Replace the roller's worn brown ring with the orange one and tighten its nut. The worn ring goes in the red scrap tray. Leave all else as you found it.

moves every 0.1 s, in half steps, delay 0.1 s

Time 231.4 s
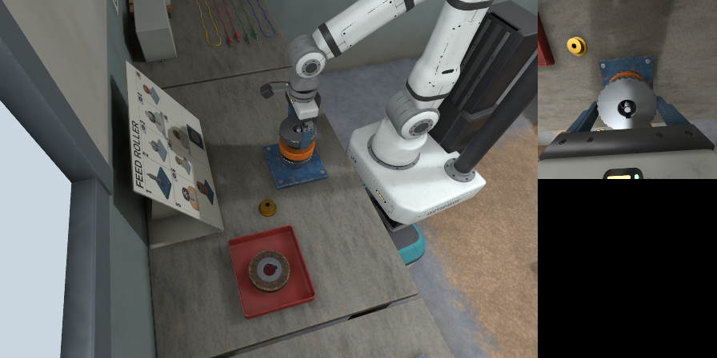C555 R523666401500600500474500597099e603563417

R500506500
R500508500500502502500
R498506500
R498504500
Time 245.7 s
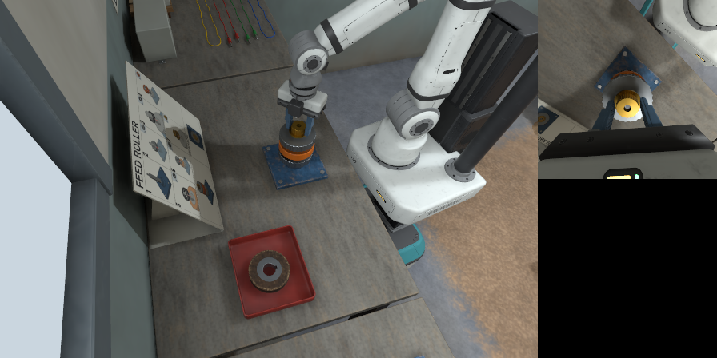C555 R523663401500600501592501460044e605563417

R502500500500386500500
R502500500500388500500
R500500500500388498500
R500500500500386498500
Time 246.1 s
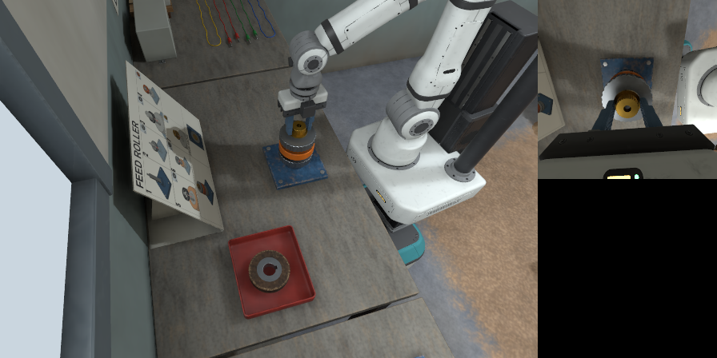C555 R523664401499600500591501542044e605563417

R498500500500386500500
R500500500500386500500
R500500500500386500500
R500500500500386500500
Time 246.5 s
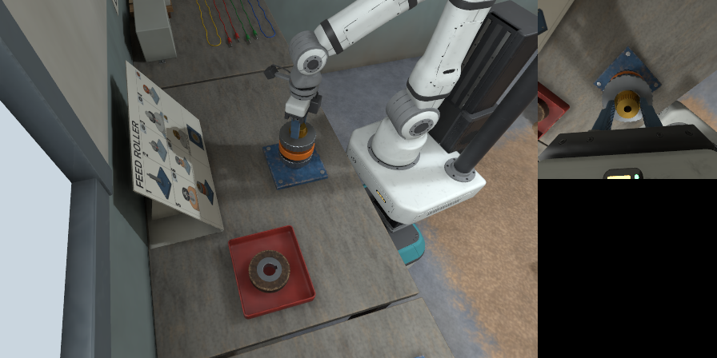C555 R523664401499600500530500595044e605563417

R500500502500388500500
R500500502500388500500
R500500500500386500500
R500500500500386500500
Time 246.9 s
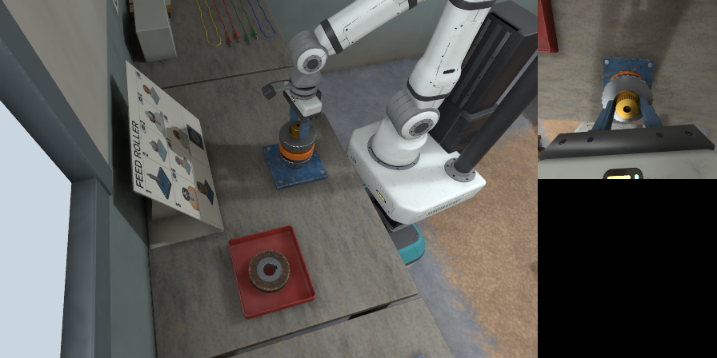C555 R523664401500600499450500587044e605563417

R500500500500386500500
R498500500500386500500
R500500500500386500500
R500500500500386500500
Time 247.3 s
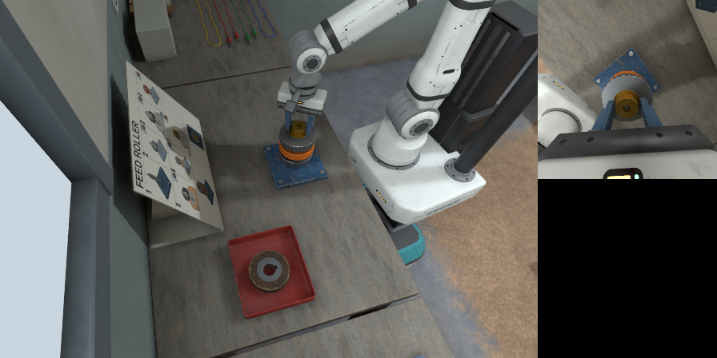C555 R523664402500600499402501520044e604563417

R500500498500386500500
R500500498500388500500
R500500500500388500500
R500500500500386500500
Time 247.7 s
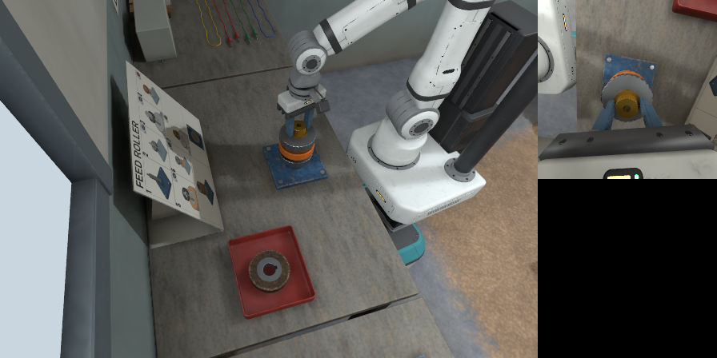C555 R523664401501600500419501441044e604563417

R500500500500388500500
R502500498500406500500
R502500500500434500484
R500500500500486500500
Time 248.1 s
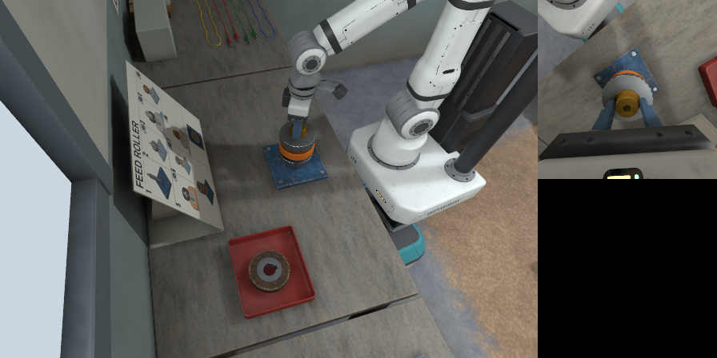C555 R523664401501600501484501401044e604563417

R500500502500540500500
R500500502500580500500
R500500500500604500500
R500502500500614500500
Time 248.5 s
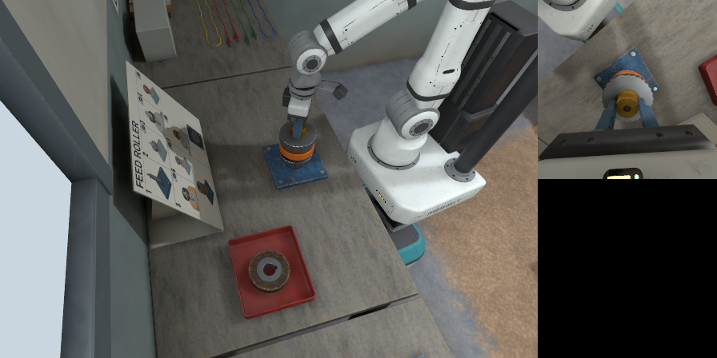C555 R523664401501600500467501406038e604563417

R500502500500614502500
R500502498500614500500
R500500498500614500500
R500500498500614500500
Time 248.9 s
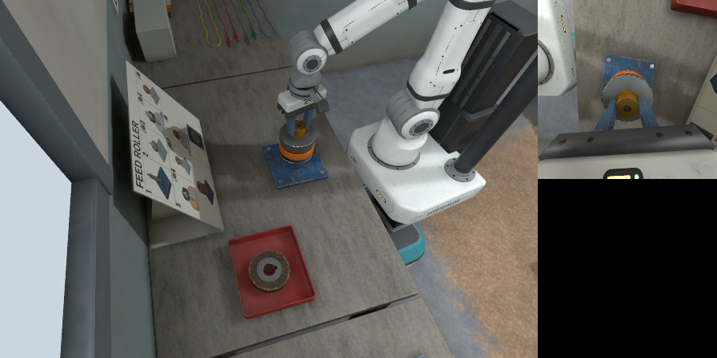C555 R523664402501600500408501462037e604563417

R498500498500614500500
R498500498500612500500
R498500498500612500500
R498500498500614500500
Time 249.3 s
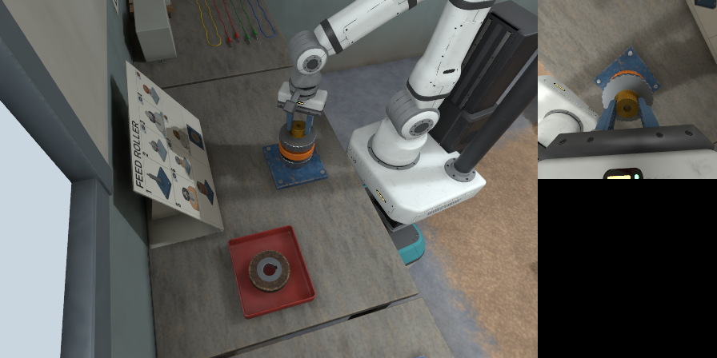C555 R524664402500600499409501543037e604563417

R498500498500614500500
R498500498500614500500
R498500500500614500500
R496500499500614500500
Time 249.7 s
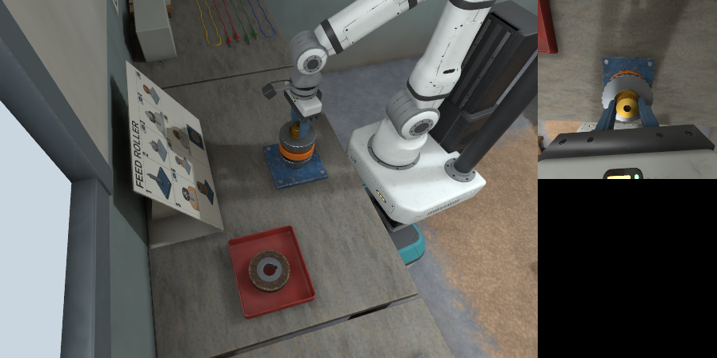C555 R524664401500600499471501596037e605563417

R496500499500614500500
R496500499500614500500
R498500500500614500500
R498500502500614500500
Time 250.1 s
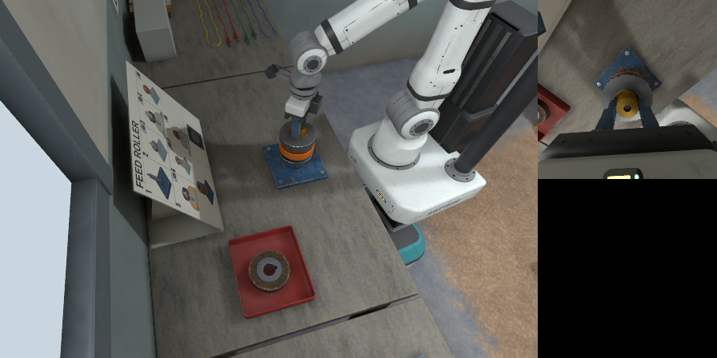C555 R524664401500600500552501586037e605563417

R498500502500612500500
R498500502500612500500
R498500502500614500500
R498500502500614500500
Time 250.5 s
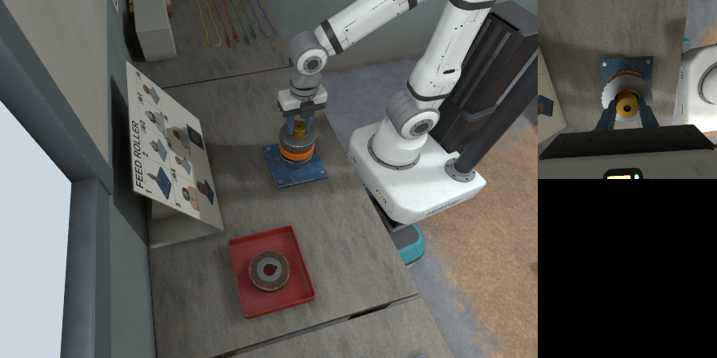C555 R523664401499600500598501520037e605563417

R498500502500614500500
R498500502500614500500
R498500502500610500500
R500498502500594500500
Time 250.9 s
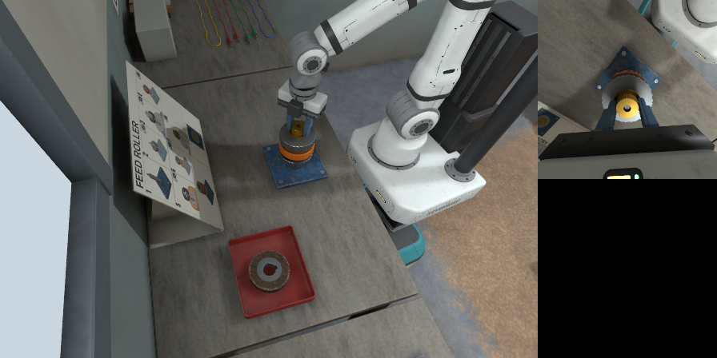C555 R523664401500600501580501440037e604563417

R500498500500572500500
R500498500500540500500
R500498500500514500500
hold
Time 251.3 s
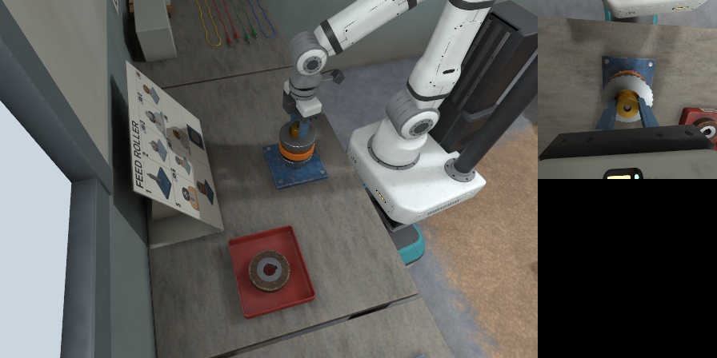C555 R523664401500600501539501408037e604563417

hold
R500498500500474500515
R500500500500444500506
R500500500500416500500
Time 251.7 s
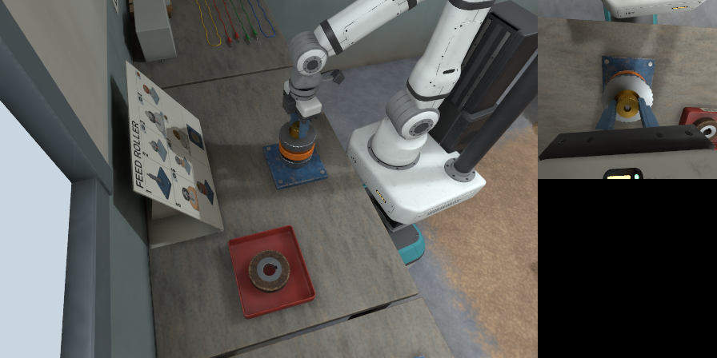C555 R523664401500600501544501410037e604563417

R500500500500396500500
R500500500500388500500
R500500500500386500500
R500500500500386500500
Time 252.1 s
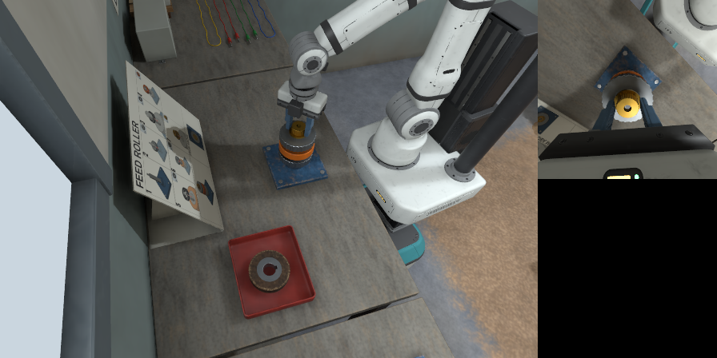C555 R523664401499600501592501460043e604563417

R500500500500388500500
R500500500500388500500
R500500502500386500500
R500500502500386500500
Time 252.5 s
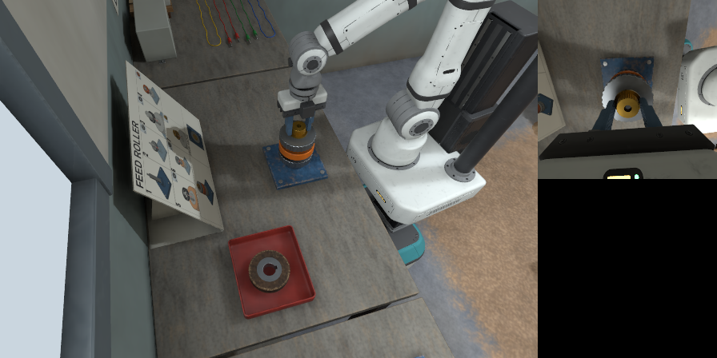C555 R523664401499600500591501541043e605563417

R500500500500386500500
R500500500502386500500
R500500500502386500500
R500500500500386500500
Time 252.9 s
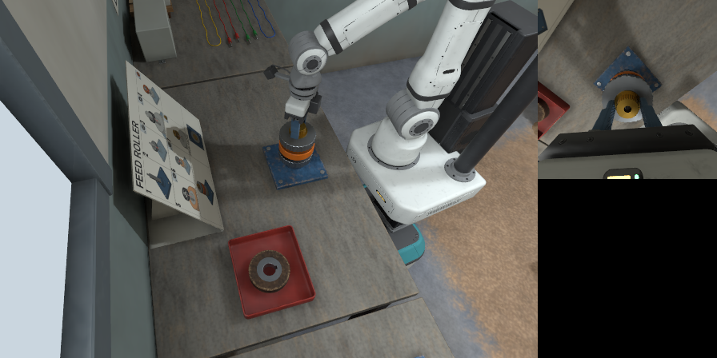C555 R523664401499600500530501595043e604563417

R500500500500386498500
R500500500500388500500
R500500500500388500500
R502500500500386500500
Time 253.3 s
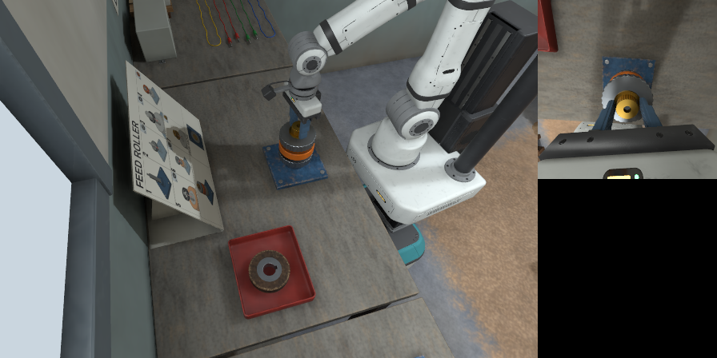C555 R523664401500600499450500586043e604563417

R500500500500386500500
R498500500500386500500
R500500500500386500500
R500500500500386500500
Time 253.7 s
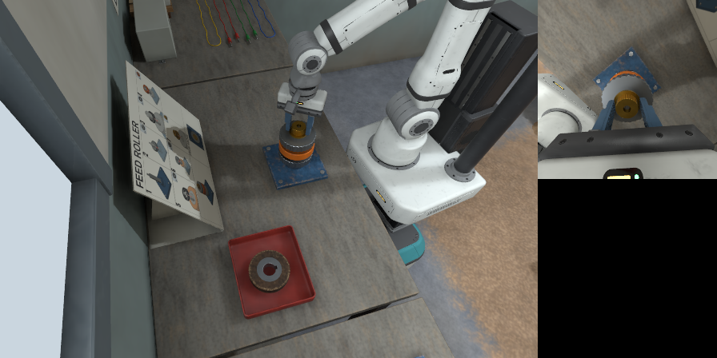C555 R523664401500600499402500520043e604563417

R500500500500388500500
R500500500500388500500
R500500500500386500500
R502500500500386500500
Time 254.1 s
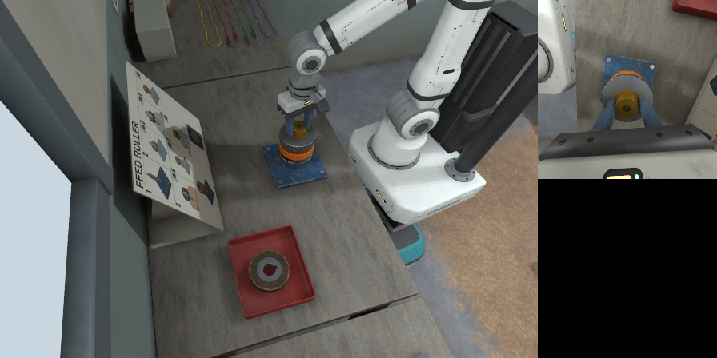C555 R523664402501600500419501441043e604563417

R502500500500390500500
R500500500500406500500
R500500500500432500485
R500500500500486500500
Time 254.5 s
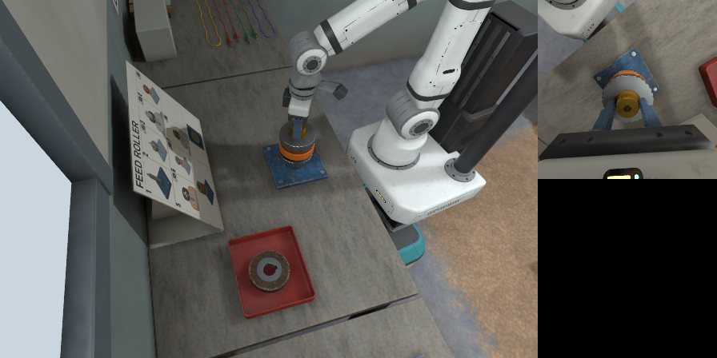C555 R523664401500600501484501401043e604563417

R500500500500540500500
R500500500500580500500
R500500500500602500500
R500500500500612500500
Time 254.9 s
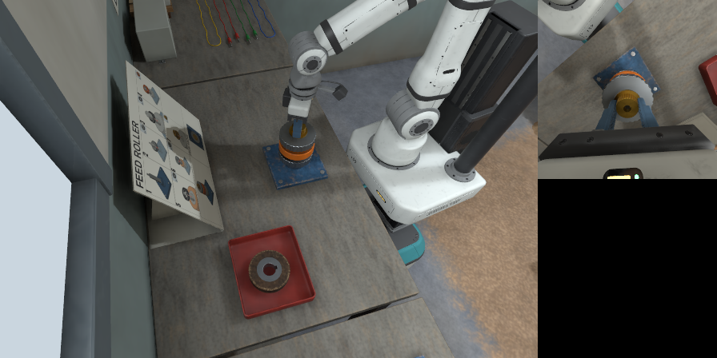C555 R523664401501600500466501406036e604563417

R500500500500614500500
R500500500500614500490
R500500500500614500500
R498500500500614500500
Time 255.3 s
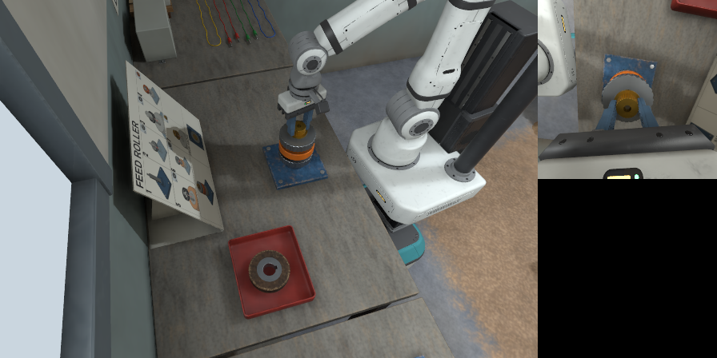C555 R523664402501600500408501461036e604563417

R498500500500614500500
R498500500500614500500
R498500500500614500500
R500502500500614500500
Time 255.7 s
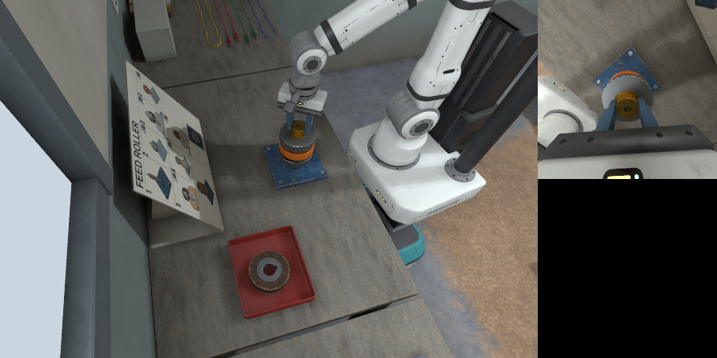C555 R523664402500600499410501543036e604563417

R498502500500614500500
R498500500500614500500
R498500500500614500500
R498500500500612500500
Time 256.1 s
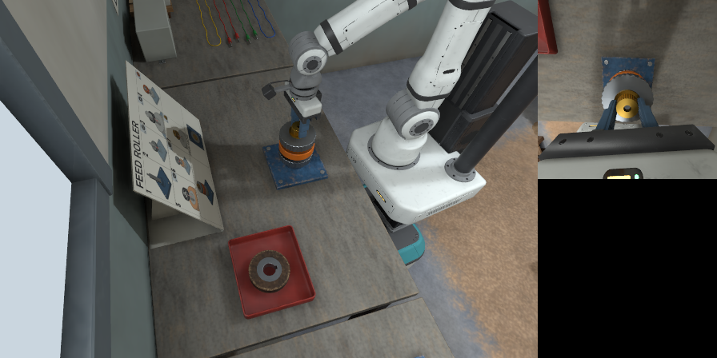C555 R524664401500600499471501596036e604563417

R498500500500612500500
R498500500500614500500
R498500500500614500500
R498500502500614500500
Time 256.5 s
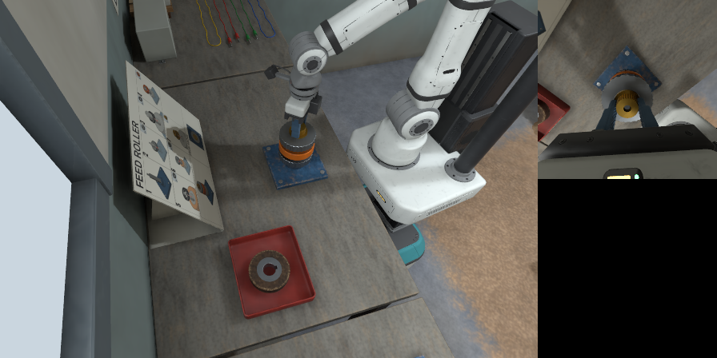C555 R524664401500600500551501586036e604563417

R498500502500614500500
R498500502500614500500
R498500502500614500500
R498500500500614500500
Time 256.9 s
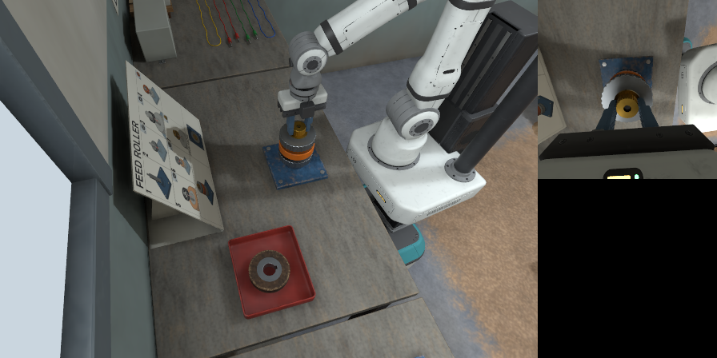C555 R523664401500600500598500519036e604563417

R498500500500614500500
R498500500500614500500
R498500500500610500500
R498500500500594500500
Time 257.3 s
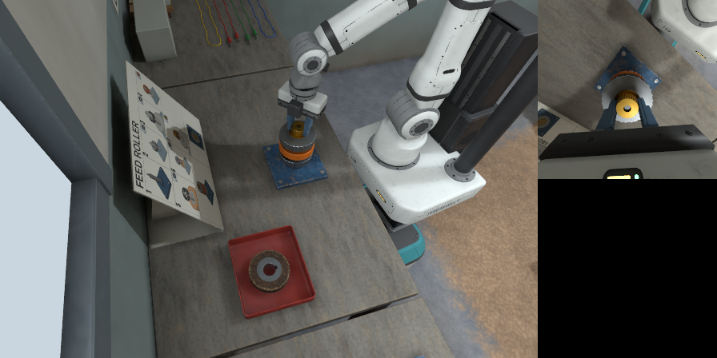C555 R523664401500600500580500440036e604563417

R498500500500572500500
R498500500500540500500
R498500500500514500500
hold
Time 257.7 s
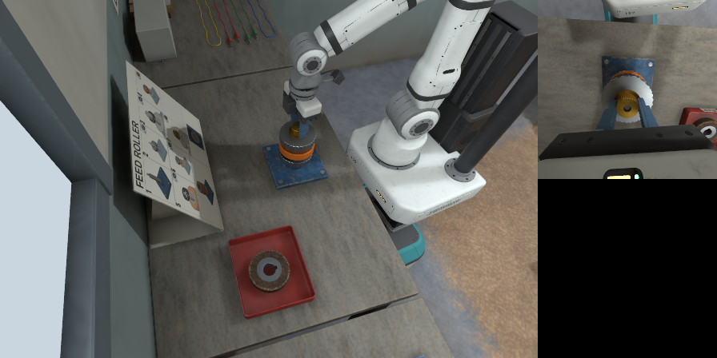C555 R523664401500600501538500408036e604563417

hold
R498500500500472500514
R498500500500442500508
R500500500500414500500
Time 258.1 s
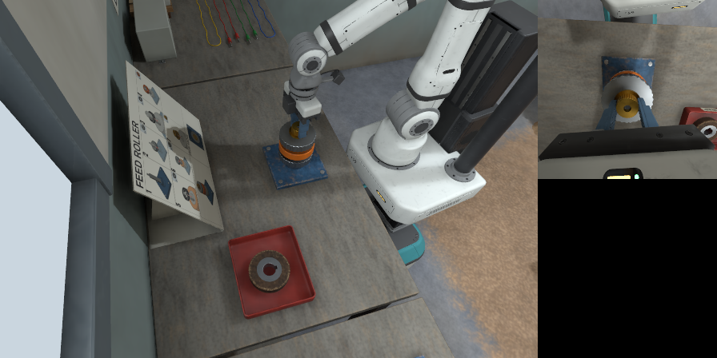C555 R523664401500600501544500410036e604563417

R500500500500396500500
R502500500500388500500
R500500500500386500500
R500500500500386500500
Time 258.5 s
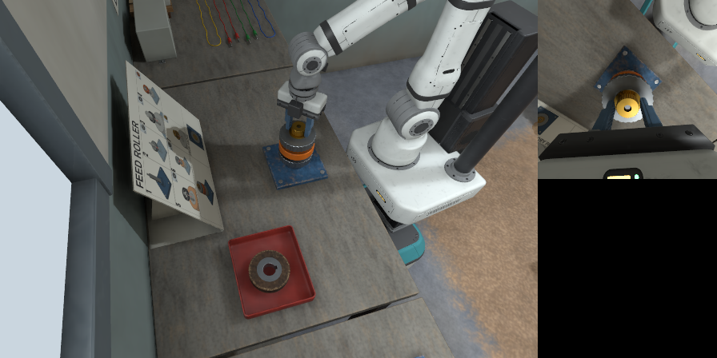C555 R523664401500600501592501460044e604563417

R500500500500386500500
R502500500500388500500
R502500502500388500500
R500500502500386500500
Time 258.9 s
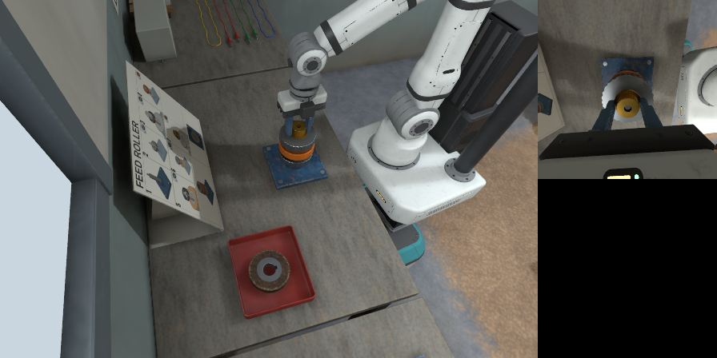C555 R523664401499600500591501541044e604563417

R498502502500386500500
R498502500500386500500
R498502500500386500500
R498502500500386500500
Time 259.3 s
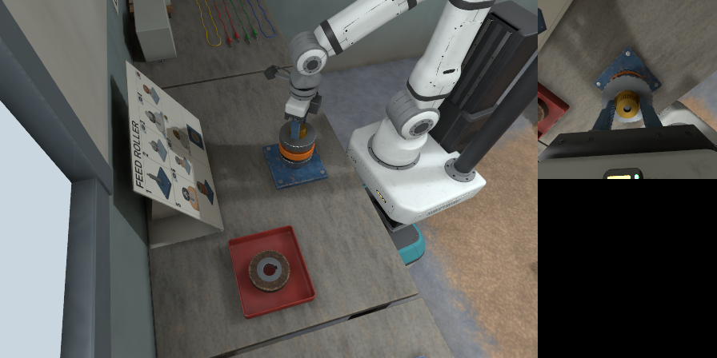C555 R523664401499600500530501595044e604563417

R500502500500386500500
R500502500500386500500
R500502500500386500500
R500502500500386500500
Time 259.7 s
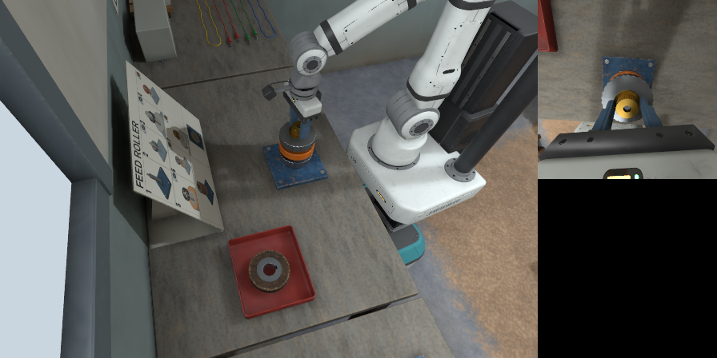C555 R523664401500600499449500586044e604563417

R500502500500386500500
R500502500500388500500
R500502500500388500500
R500502500500386500500
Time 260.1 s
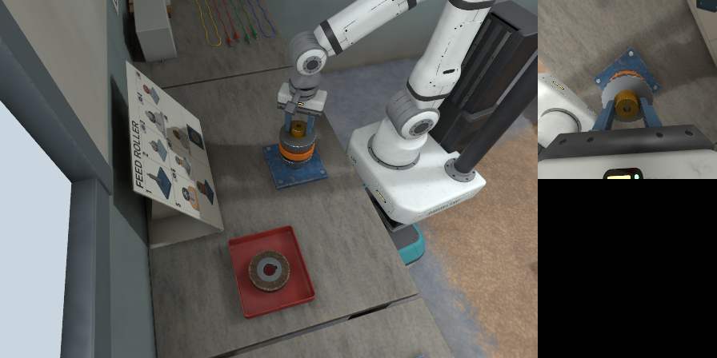C555 R523664402500600500402500521044e604563417

R500502500500386500500
R500502500500386500500
R500502500500386500500
R500502500500386500500
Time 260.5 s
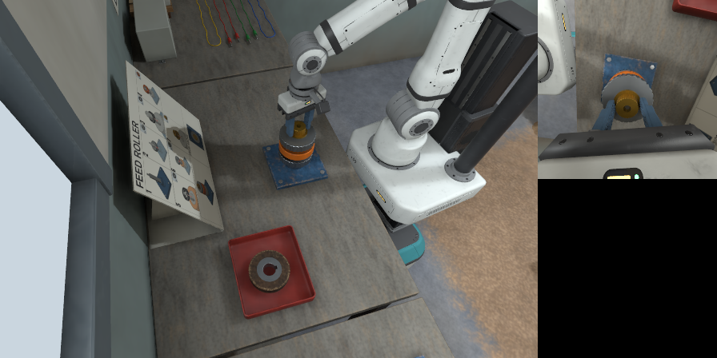C555 R523664402501600500419500441044e604563417

R500502500500390500500
R500502500500406500500
R500504500500432500484
R500504500500486500500
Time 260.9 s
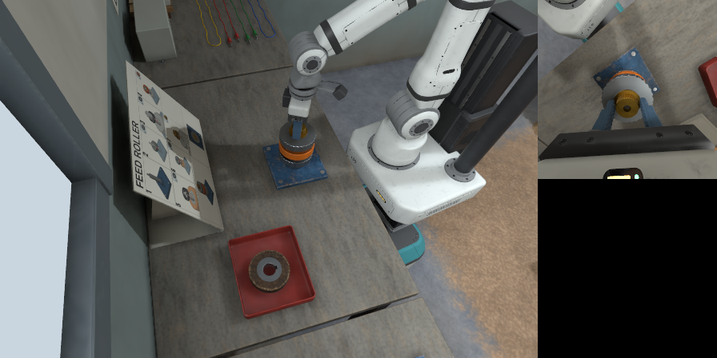C555 R523664401500600500484500401044e604563417

R500504500500540500500
R500504500500580500500
R500504498500604500500
R500504498500614500500
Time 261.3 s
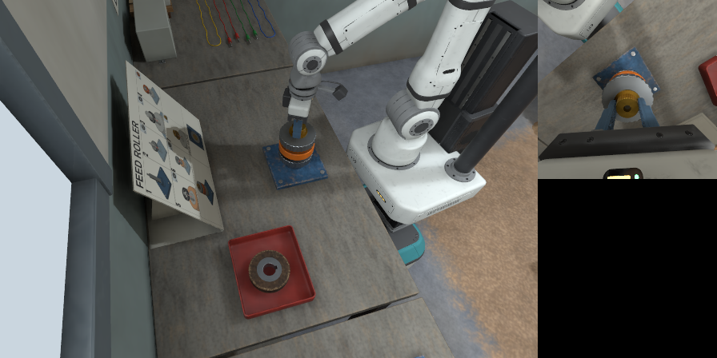C555 R523664401500600500467500406038e604563417

R500502498500616500500
R500502498500616500500
R500502498500616500500
R500502498500616500500
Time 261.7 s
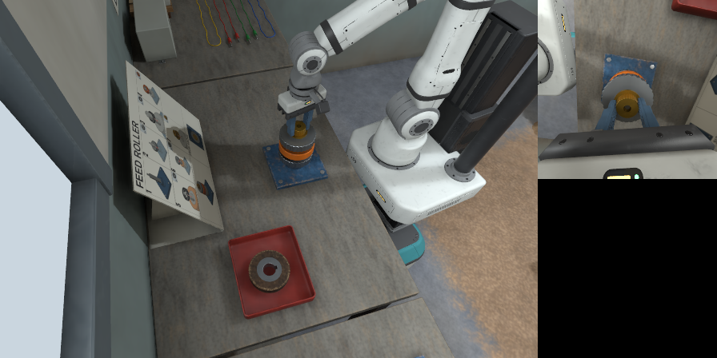C555 R523664402500600500408500460038e604563417

R500502498500616500500
R498502498500616500500
R498502498500616500500
R498502498500616500500
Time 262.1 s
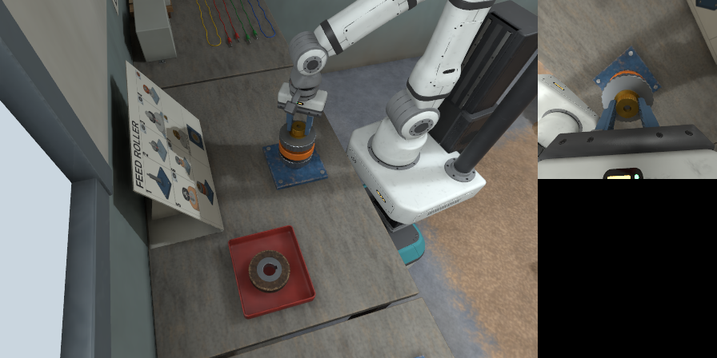C555 R523664402500600500409500541038e604563417

R498502498500616500500
R496502497500616500500
R496502499500616500500
R496502499500616500500
